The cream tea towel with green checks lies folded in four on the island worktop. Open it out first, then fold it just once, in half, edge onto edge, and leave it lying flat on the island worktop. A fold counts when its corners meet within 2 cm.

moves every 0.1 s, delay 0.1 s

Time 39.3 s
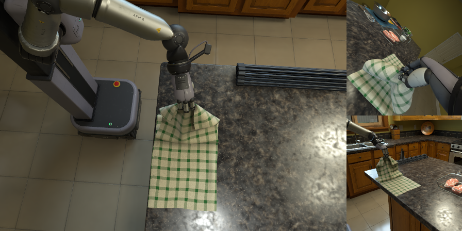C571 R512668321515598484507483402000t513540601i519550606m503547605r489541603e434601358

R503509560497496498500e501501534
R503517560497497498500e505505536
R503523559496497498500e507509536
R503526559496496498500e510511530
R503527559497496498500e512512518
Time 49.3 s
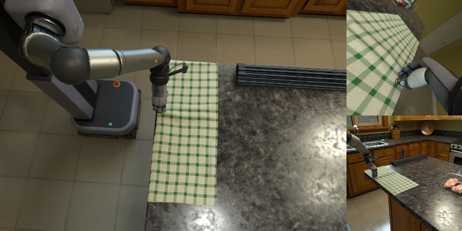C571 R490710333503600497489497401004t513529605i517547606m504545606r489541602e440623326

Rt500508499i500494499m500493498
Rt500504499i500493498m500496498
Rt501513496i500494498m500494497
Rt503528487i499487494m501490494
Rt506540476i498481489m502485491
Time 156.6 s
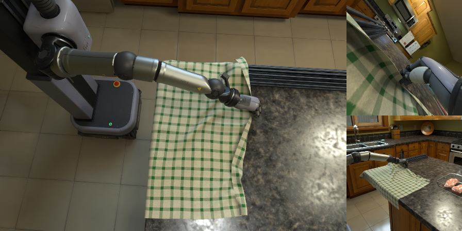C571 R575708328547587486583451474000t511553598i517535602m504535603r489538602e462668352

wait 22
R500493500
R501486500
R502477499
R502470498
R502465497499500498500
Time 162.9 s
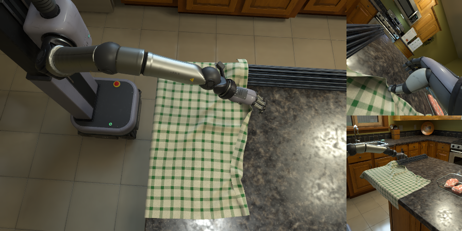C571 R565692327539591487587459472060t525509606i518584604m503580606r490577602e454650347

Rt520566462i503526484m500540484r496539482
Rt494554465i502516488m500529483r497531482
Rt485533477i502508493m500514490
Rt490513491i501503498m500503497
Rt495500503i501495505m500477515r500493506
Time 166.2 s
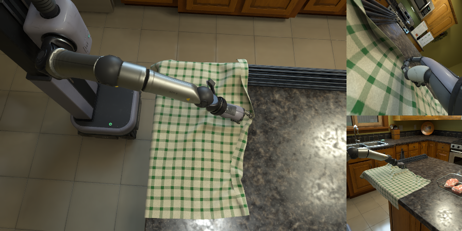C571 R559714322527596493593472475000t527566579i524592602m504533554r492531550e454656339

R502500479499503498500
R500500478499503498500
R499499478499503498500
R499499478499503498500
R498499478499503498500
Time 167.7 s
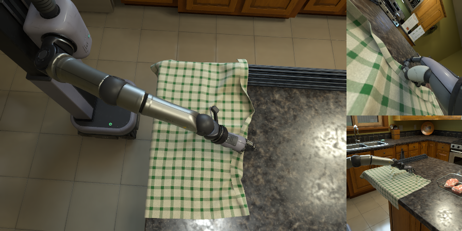C571 R559715295532594488587466465000t527566579i524592602m504533554r492531550e454669330

R499499500
hold
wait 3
Re502499503
Re503498506
Re504497508
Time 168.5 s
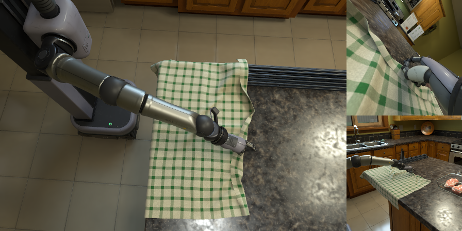C571 R559715294532594487587466464000t527566579i524592602m504533554r492531550e454669330

Re504497509
Re506498508
Re505498510
hold
Re505499510
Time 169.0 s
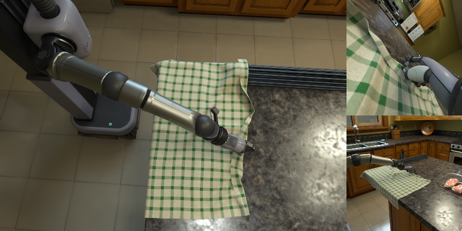C571 R559715294532594487587466464000t527566579i524592602m504533554r492531550e456668334

hold
Re505500511
Re505501510
R499493502
R498486503
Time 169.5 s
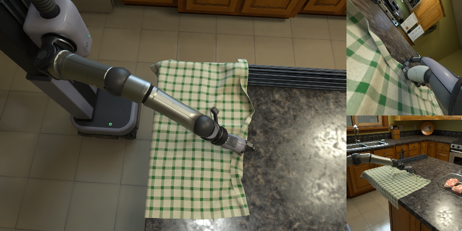C571 R559715294532594487587466464000t527566579i524592602m504533554r492531550e458667338

R496474505
R494462508
R492456516500499500500
R490457526500497499500
R489464538499495498500
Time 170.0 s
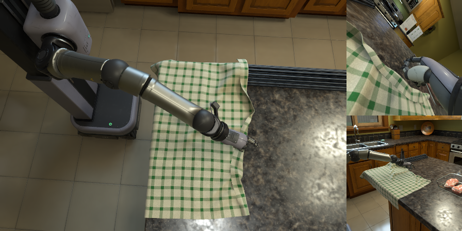C571 R557705296532594487587465464000t527566579i524592602m504533554r492531550e456659341

R489473548499493498500
R489480556499492498500
R489483560499492498500
R489485562499491497500
R488485562499491497500
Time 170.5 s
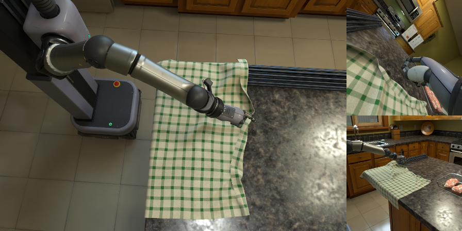C571 R553694315536593489588462473000t527566579i524592602m504533554r492531550e449642349

R488487562499491497500
R489488562499491497500
R490491562500491497500
R491495563500492497500
R492499563500492497500
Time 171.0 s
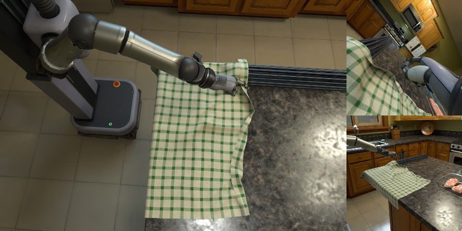C571 R549688341542591493589458485000t527566579i524592602m504533554r492531550e442632357

R493502563500493497500
R494504563500493497500e496496520
R494504563500492496500e497498520
R494504561500493496500e498499520
R494505558500493497500
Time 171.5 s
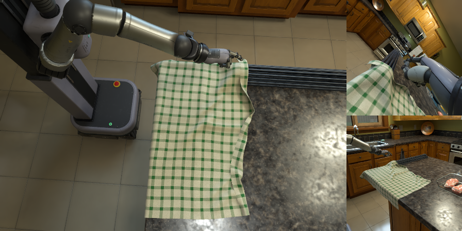C571 R547689367546589497588453494000t527566579i524592602m504533554r492531550e439629367

R495504549500494497500
R496503537500495498500
R497502523
hold
R499500505
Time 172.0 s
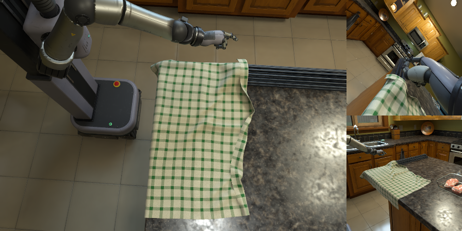C571 R545691386550587501587450501000t527566579i524592602m504533554r492531550e438629374

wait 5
R500499500
hold
hold
hold
Rt500500501
Rt500492510i498500501m500499506r500499501
Rt496470523i496499501m500502524r500497514
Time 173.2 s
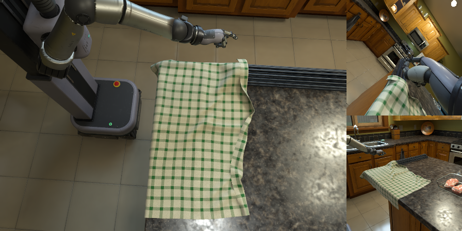C571 R545691387550587501587450501000t527565580i524592602m504533554r492531550e439630374

Rt491444526i494497502m499523545r499513543
Rt487434516m499550545r498542552
Rt488449504m499549529r498557538
Rt492470496r499550514
Rm500518500
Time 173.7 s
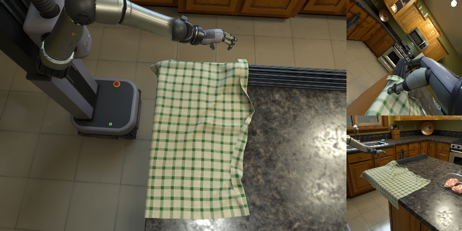C571 R545691387550587501587450501073t515498606i518590604m503577606r490572604e439630374

Rm500510499r500511498
Rt500499500i499499500m500503499r500503499
R500500501499499500500t500513501i499491501m500489499r500492499
R501500501498498500500t500517501i500488501m500488500r500489500
R502501501497495500500i500486501m500488500r500489500
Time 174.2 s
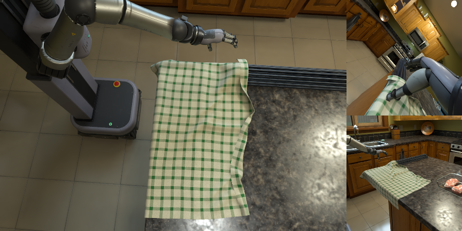C571 R545691387550587501587450502074t513496604i517584605m503582605r490584602e439630374

R503502502495492500500t500511500i500488500m500488500r500489500
R504503502494490499500t500512500i500488500m500488500r500489500
R505504502493489499500t500507500i500489500m500488500r500489500
R505504503493488500500t500505500i500495500m500495500r500490500
R505503503493488500500t500503500i500495500m500496500r500495500
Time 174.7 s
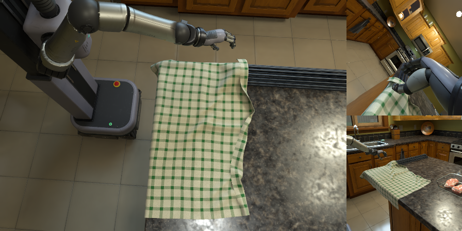C571 R547692387550586500585450516038t513514604i518565605m503564605r490568602e441631368

R505504503493487500500t500505500m500499500r500496500
R506503503493487499500t501519496i500489498m500495499
R506504503493487500500t500505499i500496499m500498499
R506504503493488500500t500497500i500501500m500499500
R505504503493488500500m500501501
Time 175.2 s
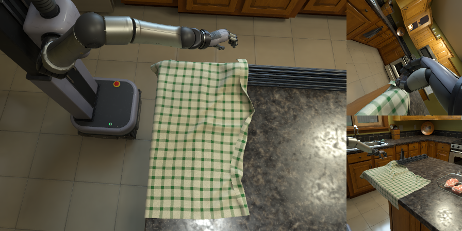C571 R550694388550587501580453537021t513525603i518557604m503560604r490562602e445635359

R505503503493488499500
R505503503493487499500m500501500
R505504503492487500500
R506504502492487500500
R506505502493488500500
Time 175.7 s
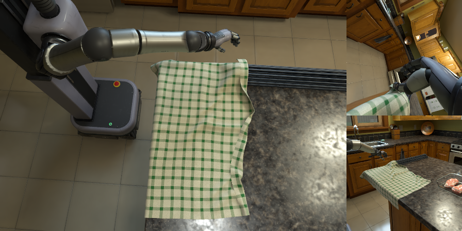C571 R552696389550587500572458555032t513517604i518562605m503562605r490562602e449641352

R506507501494490500500
R507510498
R508512497
R509514495
R509514495
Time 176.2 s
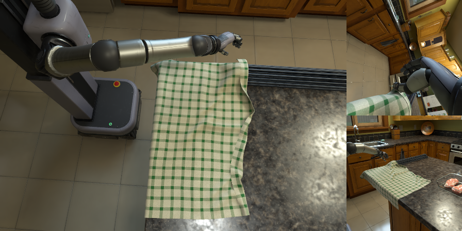C571 R556700389550587500566462565032t513517604i518562605m503562605r490562602e453648348

R508514495
R507512496
R505509497
hold
R501502499
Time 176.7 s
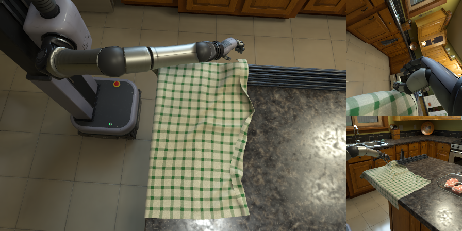C571 R559706387550587500566462565032t513517604i518562605m503562605r490562602e456654347

hold
hold
R499499501
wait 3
R499499502
hold
R499498502
hold
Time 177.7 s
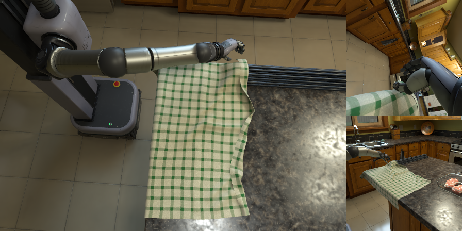C571 R559706386550587500566462565032t513517604i518562605m503562605r490562602e456655347

hold
hold
R501501500
R503503500
R506505500
R509506500
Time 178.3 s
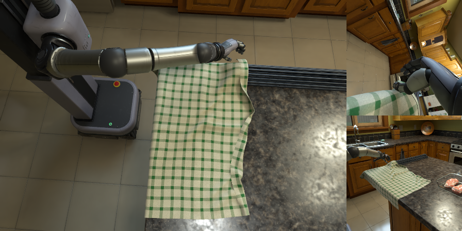C571 R560707386550587500566462565032t513517604i518562605m503562605r490562602e457655347

R511505499
R512504499
R513502500
R512501500
R510500500
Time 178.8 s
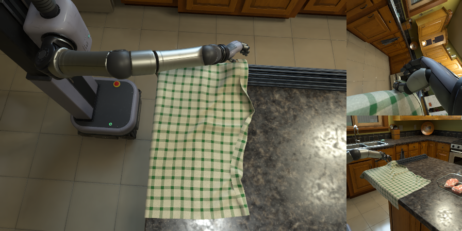C571 R565709386550587500566462565032t513517604i518562605m503562605r490562602e460661349

R507500500
R504499501
hold
hold
hold
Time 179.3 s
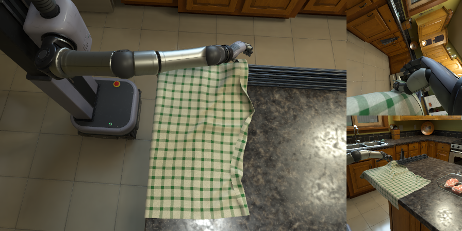C571 R568709386550587500566462565032t513517604i518562605m503562605r490562602e461665351

R499499500t500504500i500496500m500496500r500495500
hold
R498500499t500504500i500495500m500495500r500494500
R497500499t500507500i500492500m500492500r500494500
R497500499t500504500i500497500m500499500
R497499499t501513497i500493498m500497499r500496500
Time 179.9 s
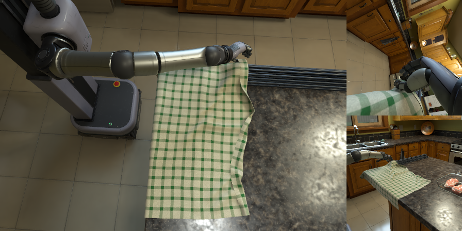C571 R568709385550587500566462565019t513523604i518555605m503555605r490555602e461665351

R497499499t500503500i500495500m500495500r500494500
Ri500496500m500496500r500494500
Rt499499502m500496501r500494500
Rt499501501i500496500m500495500r500494500
Rt500503500r500494500
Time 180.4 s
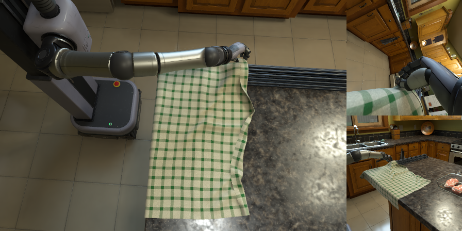C571 R567709385550587500566462565010t513528604i518549605m503550605r490547603e461664350

Rt500505500i500496500m500495500r500494499
Rt500505500i500495500m500495500r500494499
Rt500505500m500495500r500495499
Rt500505500i500495500m500495500
Rt500506500i500494499m500494500
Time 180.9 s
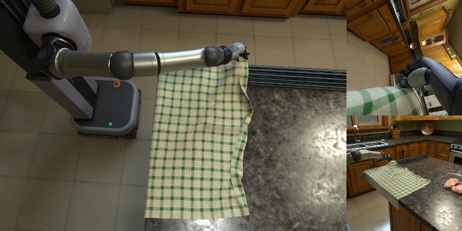C571 R567709385550587500566462565000t513532605i518544606m503543606r490539602e461664350

Rt500507499
Rt500511497m500496498
Rt502528488i498485493m501491494
Rt505541477i497477488m502487492
Rt506545471i496474485m502486491
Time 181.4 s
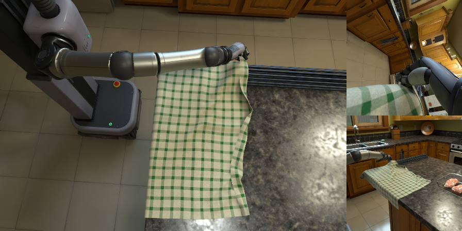C571 R567709385550587500566462565000t513535605i518542606m502540606r490538602e461664350

Rm503487492
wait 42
R500497501
R501494502
R502489504
R503485506t506541472
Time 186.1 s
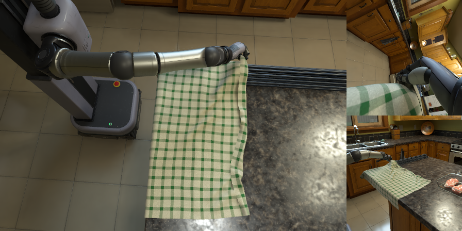C571 R567709385550587500566462565000t514537605i518542606m503539605r490538602e461664350

R504480507
R506477507
R507474507502502499500
R508471505503504499500
R509468504504506498500
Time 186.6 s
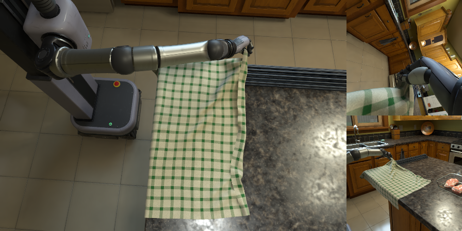C571 R570701387550587500566462565000t514537605i518542606m503539605r490538602e461663355

R511466503505507498500
R511466503505508498500
R510469503505508498500
R508475503504506498500
R505481502503504498500
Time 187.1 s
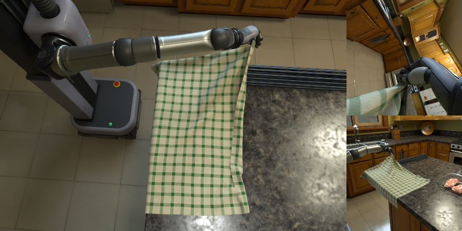C571 R574688388552585501571456555000t514537605i518542606m503539605r490538602e463664363

R502488502
hold
R499497501
hold
hold
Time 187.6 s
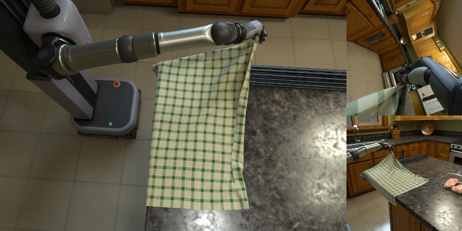C571 R576684388553585501572454552000t514537605i518542606m503539605r490538602e464668367

hold
hold
hold
hold
hold
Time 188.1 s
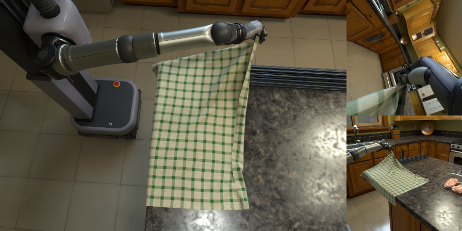C571 R576684388553585501572454552000t514537605i518542606m503539605r490538602e464668367

hold
hold
hold
hold
hold
